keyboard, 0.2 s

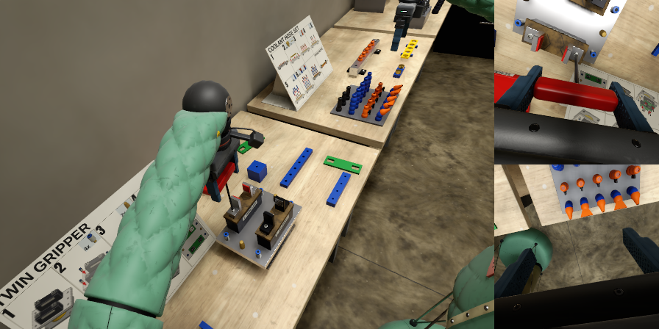R 473 419 979, 0 100 0, 54 0 84, 110. L -102 479 440, 0 100 0, -41 0 -91, 83. Base. Camera 738, -7 70 72, 99 11 0

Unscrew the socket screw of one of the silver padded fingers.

L> q24 x23
